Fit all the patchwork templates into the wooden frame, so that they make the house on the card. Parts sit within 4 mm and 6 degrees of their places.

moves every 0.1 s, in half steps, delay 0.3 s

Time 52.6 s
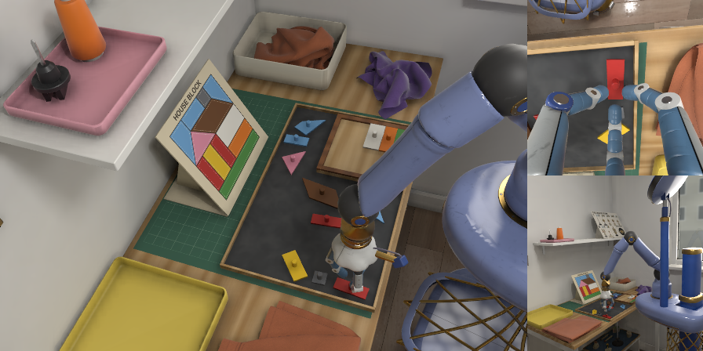C551 R526763387500600500418500443021t500482646i516509646m484509646e572632386

R502526501
R500520500
R500512500
R502506501
hold
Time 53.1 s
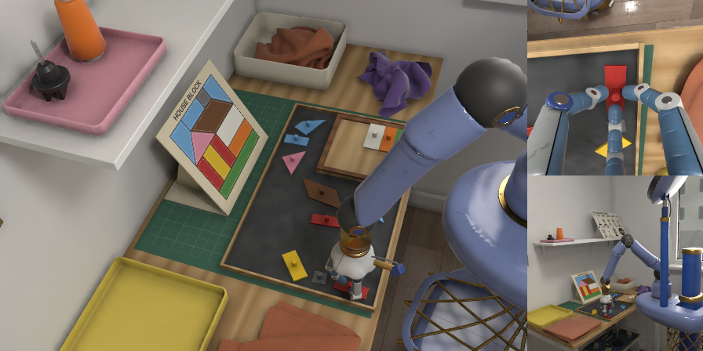C551 R525770387500600500418500443021t500482646i516509646m484509646e567637386

R500500500
hold
Rt500502500i498499500m502499500
Rt500504500i496498500m504498500
hold
Rt500504500i496498500m504498500
Rt500504500i496497500m504498500
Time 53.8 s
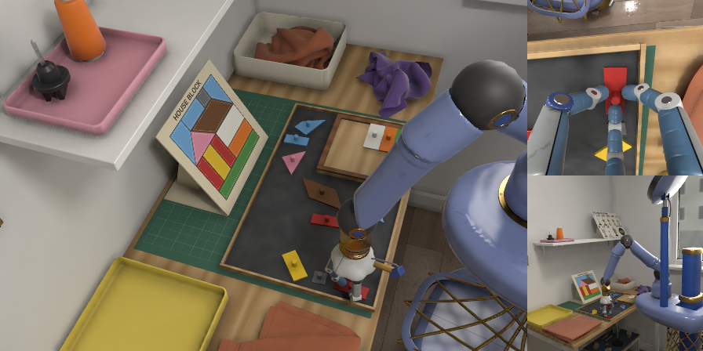C551 R526771387500600500418500443017t500484646i515509646m486508646e566637386

Rm504498500
Rt500499500i501500500m504498500
Rt500504498i494496497m505497497
Rt500509495i488493492m511494493
Rm510494493
hold
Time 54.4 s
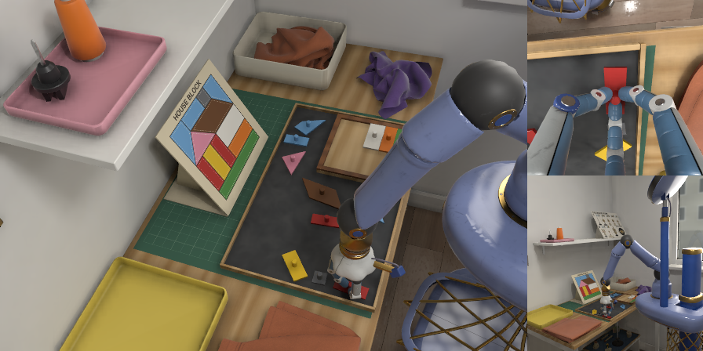C551 R525771387500600500418500443010t500487647i512507647m490506647e566637386

Ri489493494
hold
hold
R500492500
R502482501
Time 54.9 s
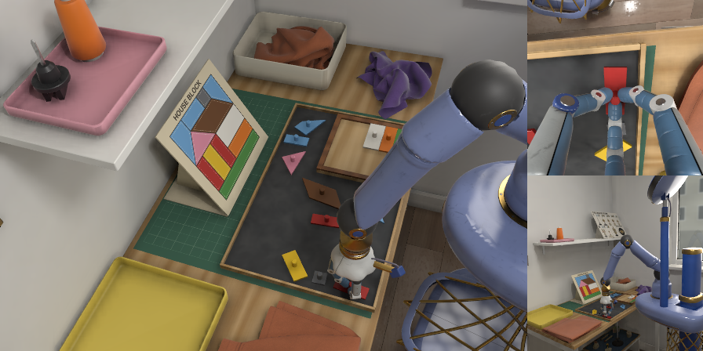C551 R526771387500600500418500443007t500488646i511506646m491505646e566637386

R502472501
R500464500
R501458503
R503458508
R506468518
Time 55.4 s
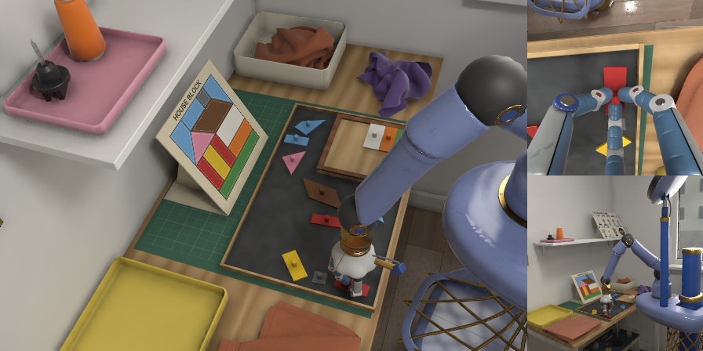C551 R526766387500600500418500443007t500488646i511506646m491505646e570634387

R509480530501500498500
R511490540e507490514
R513496547
R516500555500498500500
R515500561
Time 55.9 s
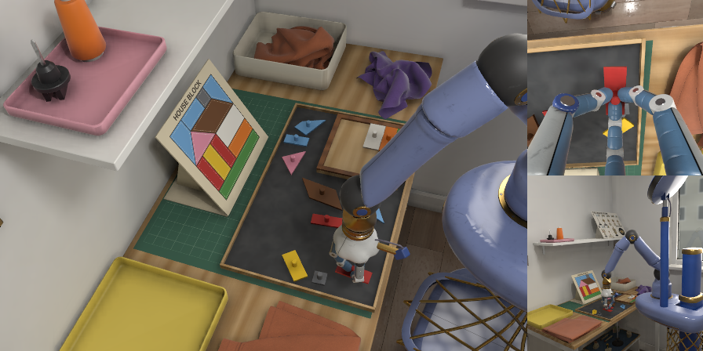C551 R527758392500600500418500443007t500488646i511506646m491505646e575629390

R517500566
R520500570501498498500
R521500574
R521500578500498500500
R520500585502498501500
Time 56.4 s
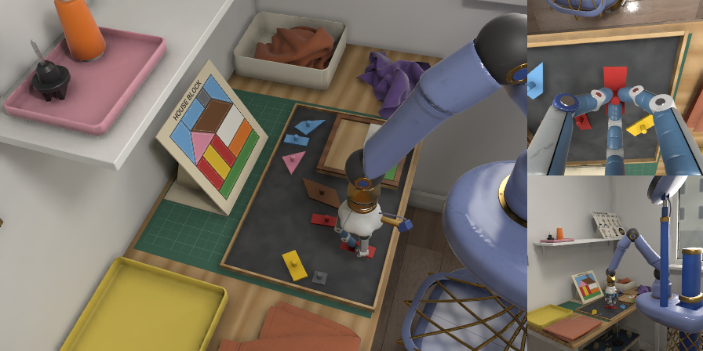C551 R532758408500600500419500442007t500488646i511506646m491505646e575626400

R521502589502498501500
R522500586500498500500
R525498585501498498500i490492494m508495495e502500540
R525500585501498498500e501502538
R521502583502498501500t500509496i489491493m509494495
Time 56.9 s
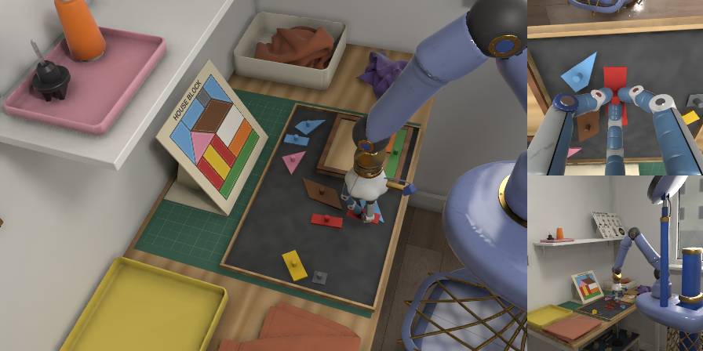C551 R537758431500600500420500440007t500488646i511506646m491505646e576625414

R521500583502498501500i490492494m508495495
R521500578
R522498575500498500500
R521496572
R518496564501498498500
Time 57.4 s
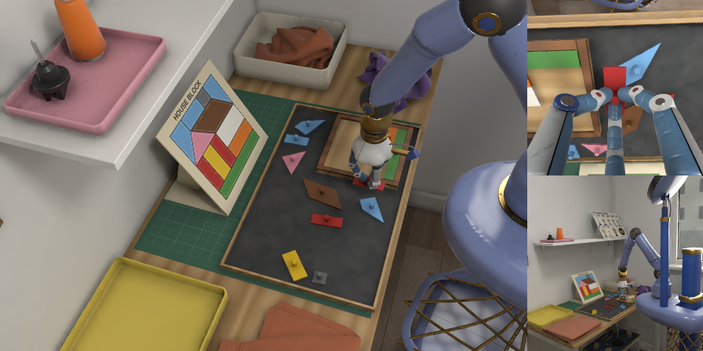C551 R544758454500600500421500438007t500488646i511506646m491505646e576626426

R516498559503498499500
R515498552502498501500
R513498547
R510504537
R507510529
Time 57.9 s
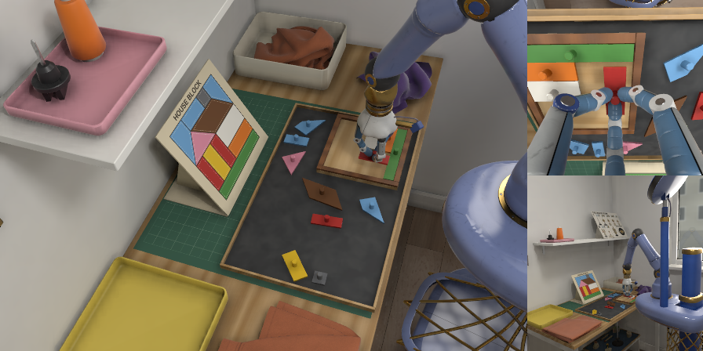C551 R549757472501600500422501437007t500488646i511506646m491505646e579628436

R505516519
R502520512e485514511
R500524504
R500524500
R500518500
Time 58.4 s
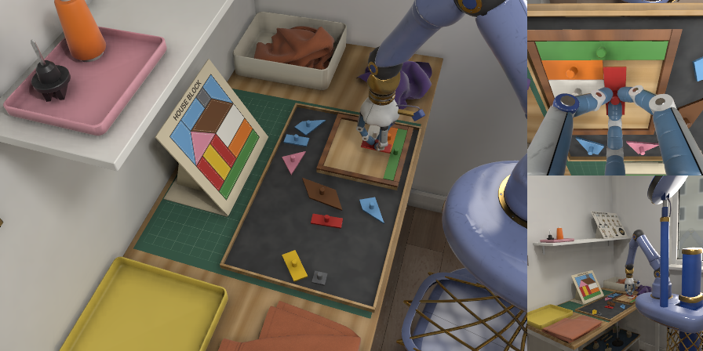C551 R551760480501600500423500437007t500488646i511506646m491505646e577631442

R500510500
R500506500
hold
hold
hold
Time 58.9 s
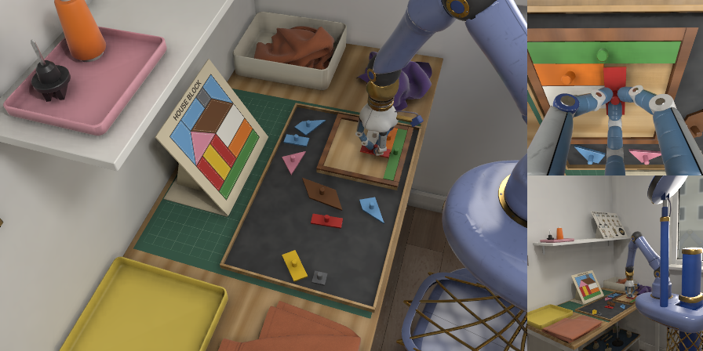C551 R551765481501600500423500437007t500488646i511506646m491505646e575633444

hold
R501502498
R501504498
R500506500
R500508500
R500508500
hold
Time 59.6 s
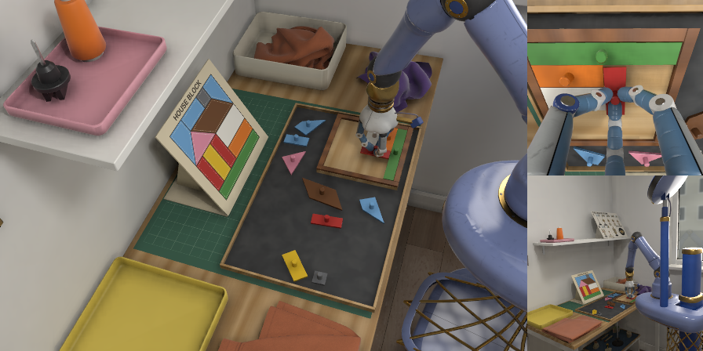C551 R551766481501600500423500437007t500488646i511506646m491505646e575633444

R502502501
hold
R502502501
hold
hold
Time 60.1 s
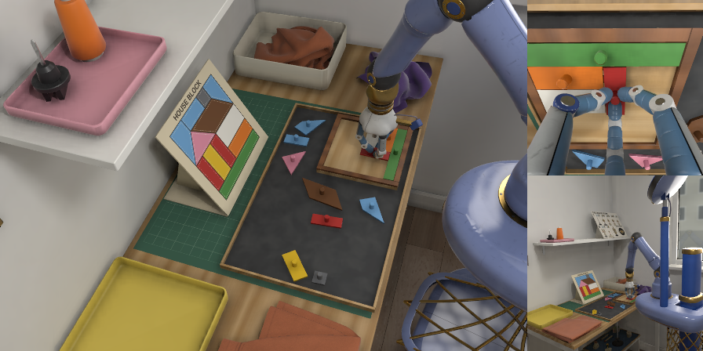C551 R551767481501600500423500437007t500488646i511506646m491505646e574635445

hold
Rt500505498i494496497m504498498
Rt500499500i499500500m501500500
Ri501500500m499500500
Rt500498500i502500500m499501500
Rt500498499i502501499m498501499
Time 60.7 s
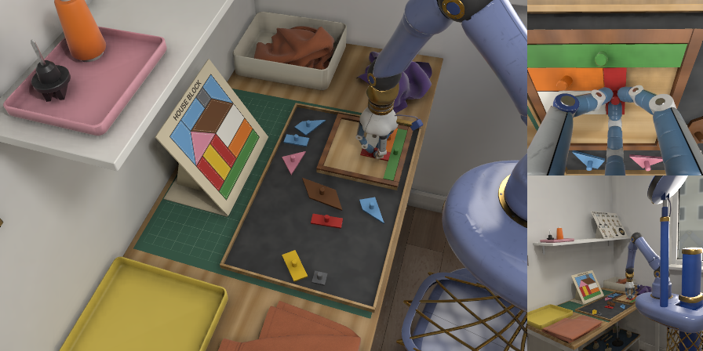C551 R551768481501600500423500437008t500488646i511506646m490506646e574635445

Rt500497500i502501500m498501500
Ri503502500m497501500
Rt500498500m497502500
Rt500498500m497502500
hold
Rm498501501
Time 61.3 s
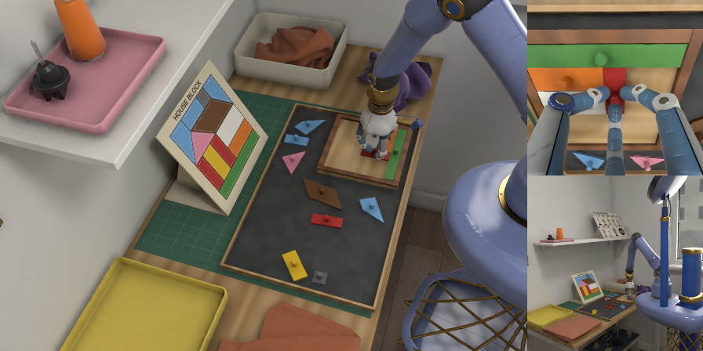C551 R551768481500600500423500437017t500483646i515508646m487507646e574635445

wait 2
R500494500
R500486500
R500476500
R498470499
R495468491500502500500
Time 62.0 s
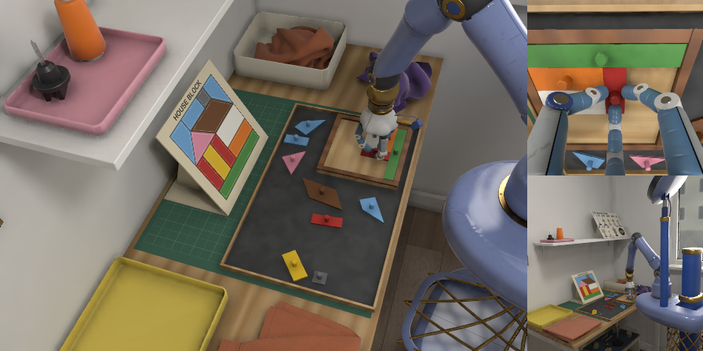C551 R551767481500600500423500437021t500482646i516509646m484509647e574634445

R489468485500506500500
R483474478500508500500
R478482471498510499500
R473492462498512499500
R469498456500514500500
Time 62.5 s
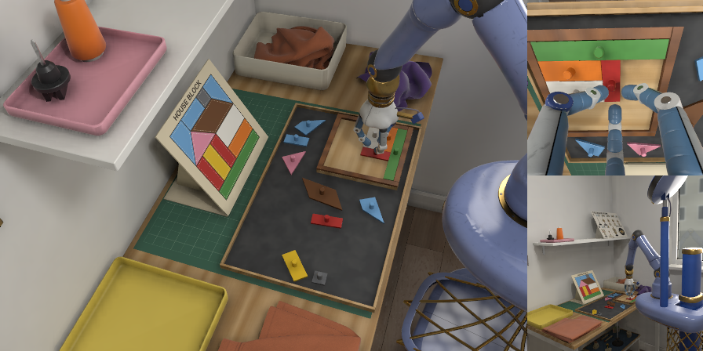C551 R550759479500600500421500439021t500482646i516509646m484509647e577629438

R466498448500516500500
R460498442500518500500
R458498436500518500500e479504452
R455498433500520500500e480504450
R453500432500522500500e481506453
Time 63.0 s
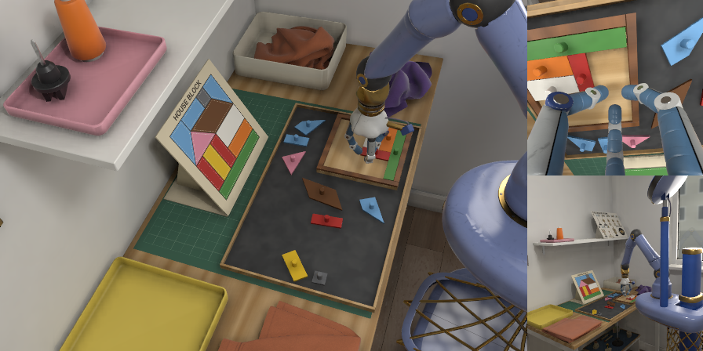C551 R541757466501600500413501450021t500482646i516509646m484509647e574628429

R450502433499522502500e481510453
R449502430499522502500
R447502425500522500500
R447500425498522499500
R446498427497524501500
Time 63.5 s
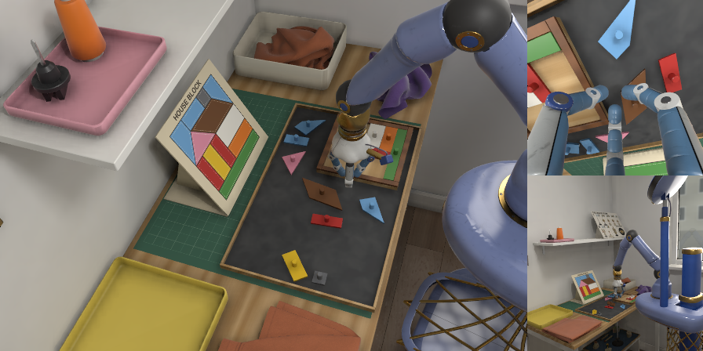C551 R528757448500600500405500469021t500482646i516509646m484509647e568631415

R447498430499522502500
R449500430500522500500
R452500434500522500500
R455500437499520502500
R458500441499518502500e489522459
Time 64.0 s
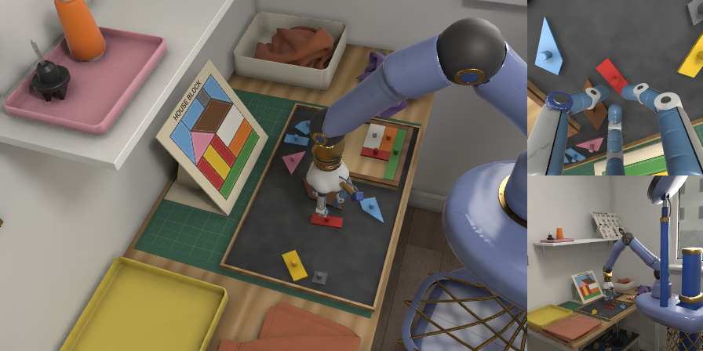C551 R514757428501600500401501490021t500482646i516509647m484509647e563636402

R458500445499516502500
R464502452499514502500
R471502457500514500500
R476504464500512500500
R480506470499508502500
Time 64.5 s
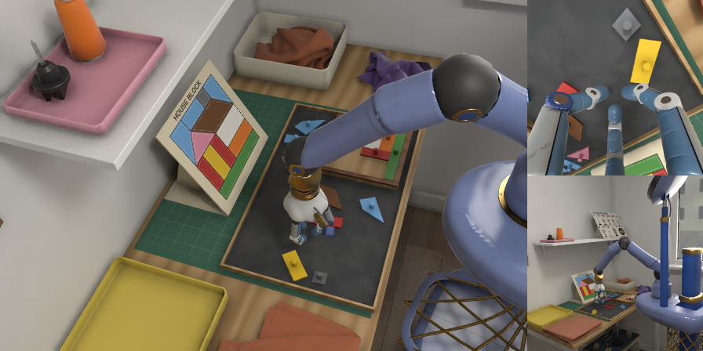C551 R502757411501600500400501508021t500482646i516509647m484509647e560642391

R486506481499506502500
R492504488
R497502492500502500500
hold
hold
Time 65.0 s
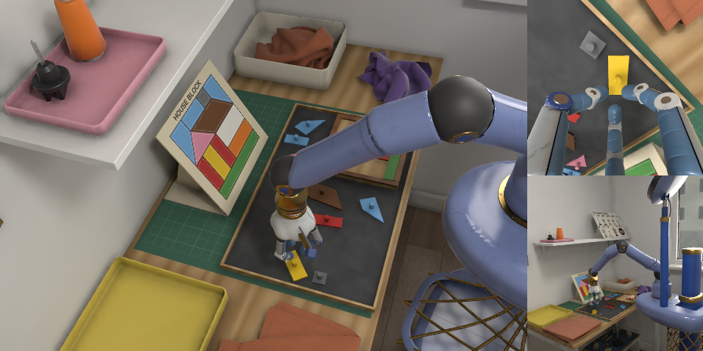C551 R497759403501600500401501517021t500482646i516509647m484509647e558646387

hold
R500504500
R500508500
R499516502
R499524502
R499530502
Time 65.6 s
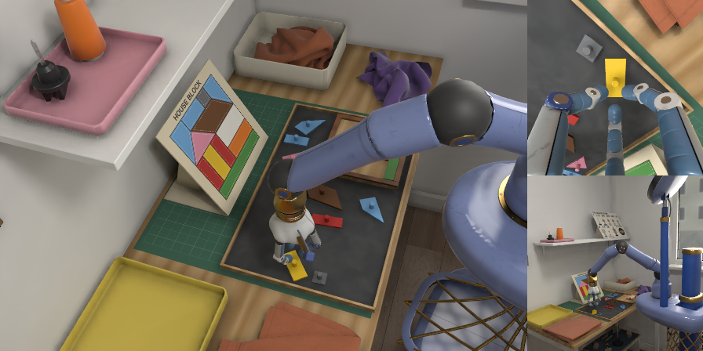C551 R496759402501600500402501517021t500482646i516509647m484509647e558647387

R499530502
R501528503
R502526501
R502520501
R500512500
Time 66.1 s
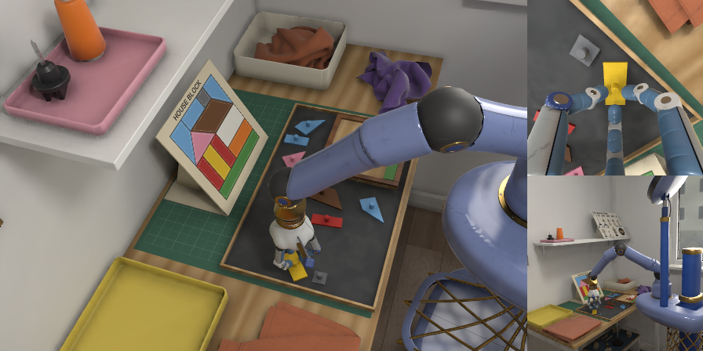C551 R496767402501600500402501517021t500482646i516509647m484509647e555651388

R500504500
hold
hold
Rt500502500i498499500m503499500
Rt500504500i496498500m505498500
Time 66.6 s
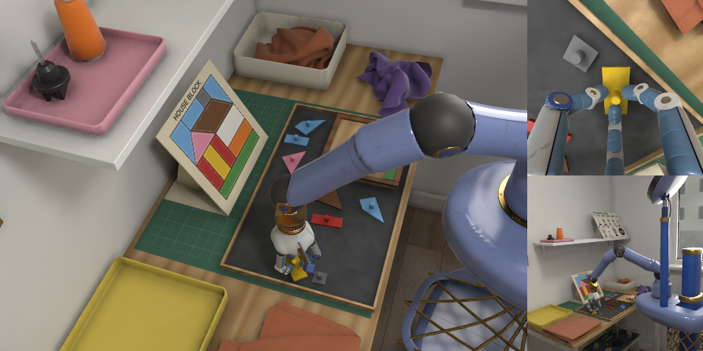C551 R496770403501600500402501517021t500482646i516509647m484509647e554652388

Ri496498500m505497500
Rt500504501i496498500m505497500
Rt500504501i495497500m505497500
Rt500504500m505497500
Rt500502499i497498498m504498498
Rt500507496i491495494m510494494
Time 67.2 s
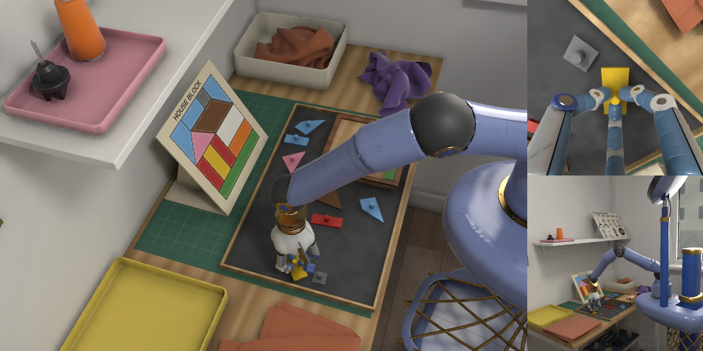C551 R496770403501600500402501517010t500487647i512507647m489506647e554652388

Rt500512493i485492490m515491489
Rt500513492i483491489m517490488
Rt500513493m516491489
R500500500t500512494
Rt500508496i489494493m511494493
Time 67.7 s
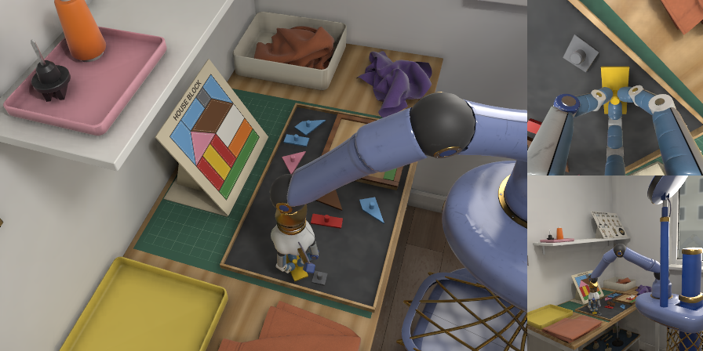C551 R496770403501600500402501517007t500488646i511506646m491505646e554652388

Rm511494494
hold
R500498500i489493494
R500492500
R500482500
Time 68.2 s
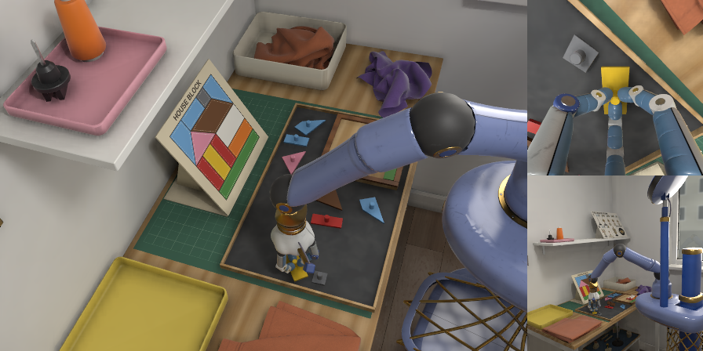C551 R496771402501600500402501517007t500488646i511506646m491505647e554653388

R502470501
R502462501e515480496
R503458503500498500500e517478496
R505460509500496500500e516476503
R512468518500494500500
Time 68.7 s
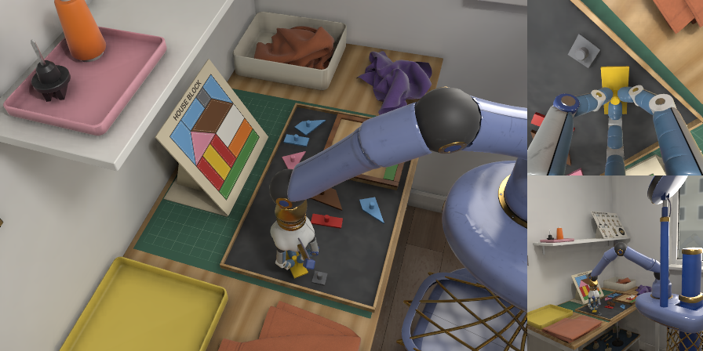C551 R496766403500600500402500517007t500488646i511506646m491505647e555650388

R518480525500492500500
R525490533500490500500
R529496539501486498500
R533500545501484498500
R537500551500482500500
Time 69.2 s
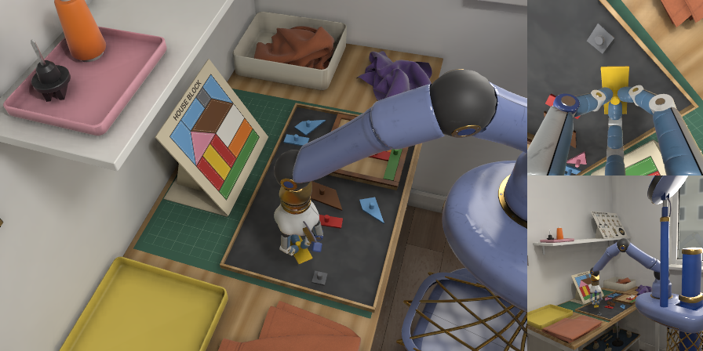C551 R500757408500600500401500511007t500488646i511506646m491505647e560642391

R542500555500480500500
R547498559500480500500t500509496i487493493m512493493
R549498564501478498500t500510495i486492492m513492492
R551500570501476498500t500512494i484491490m515491490e513482540
R551500570500478500500e513484540
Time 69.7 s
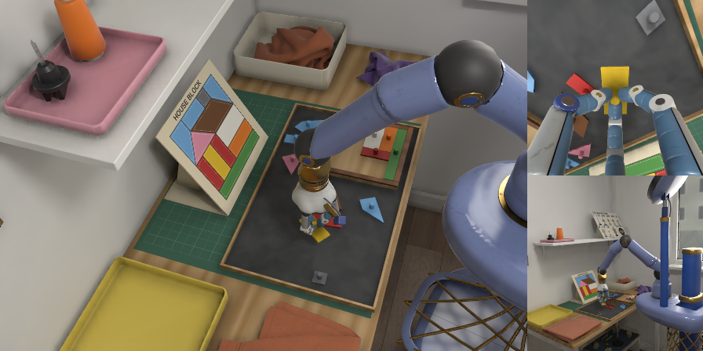C551 R511757422500600500400500493007t500488646i511506646m491505647e563636400

R551498570500478500500m516491490
R553498568501476498500
R552498566501476498500
R551498565501476498500
R550498567501476498500
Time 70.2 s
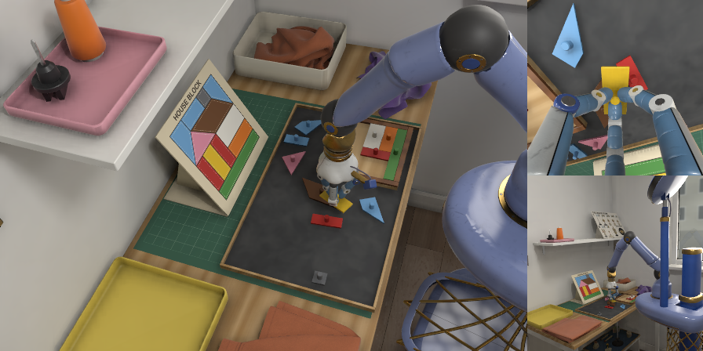C551 R525757442500600500404500471007t500488646i511506646m491505646e568631413

R547502563500478500500
R543502562500480500500
R541500557501482498500
R539500551501482498500
R533500545500484500500
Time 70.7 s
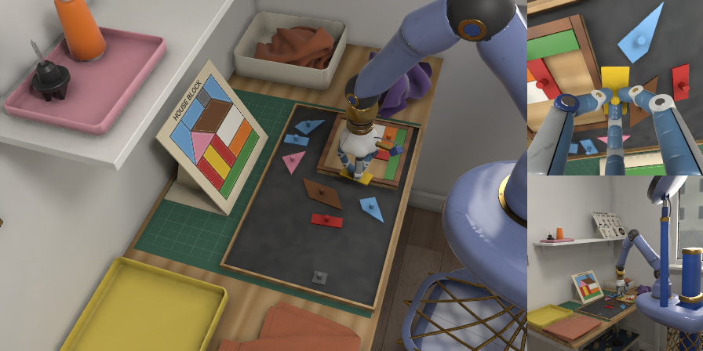C551 R538757459500600499413500451007t500488646i511506646m491505646e573628427

R528500540500488500500
R522504531502490501500
R516510524503490499500e499506513
R511516515501494498500e491510511
R505520509e488512512
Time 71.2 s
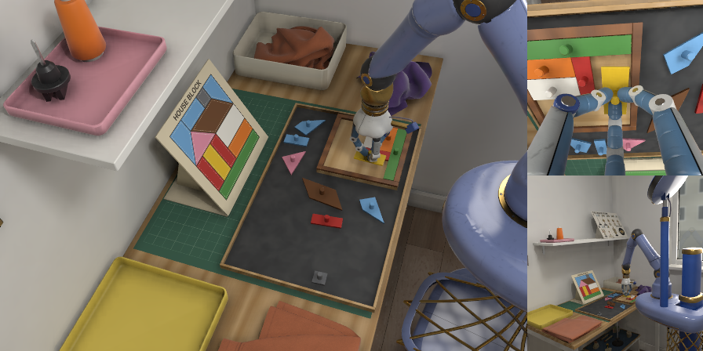C551 R547758471500600500421500439007t500488646i511506646m491505646e577628435

R503522503t500510495i487492492m513493492e488512512
R502522501t500508496i489493494m511494494e489512511
R500518500e492510508
R500512500e495508507
Re498504504
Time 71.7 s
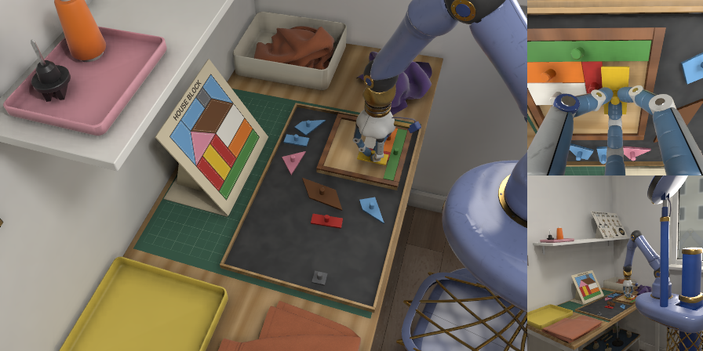C551 R548763474501600500422501437007t500488646i511506646m491505646e574631439

hold
R500500500
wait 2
R500500500500498500500
R501502498
R501504498
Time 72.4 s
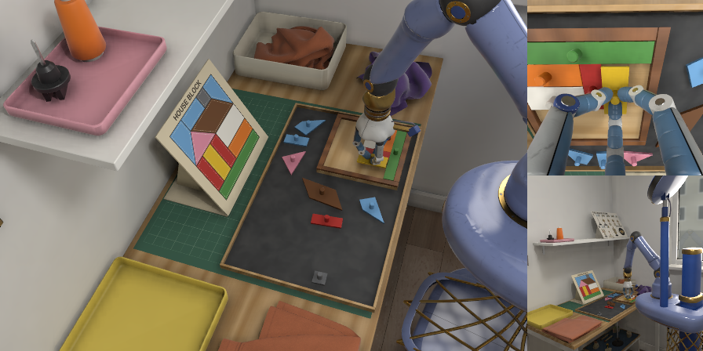C551 R548765474501600500422501437007t500488646i511506646m491505647e574632439

R501506498
R500508500
R499510502
hold
R502502501
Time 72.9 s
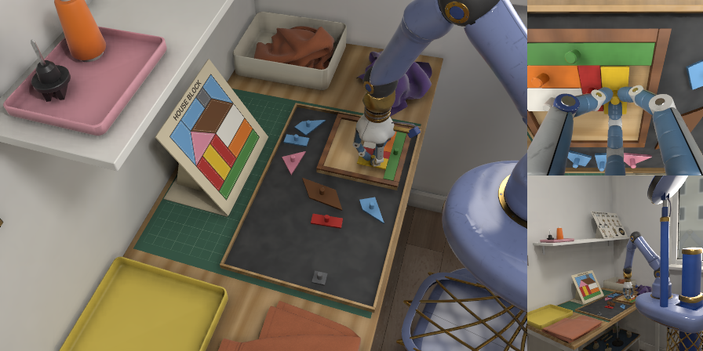C551 R548767473501600500423501436007t500488646i511506646m491505647e573633440

hold
hold
R500500500
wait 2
Rt500504498i494496497m506497497
Rt500499500i499500500m501500500
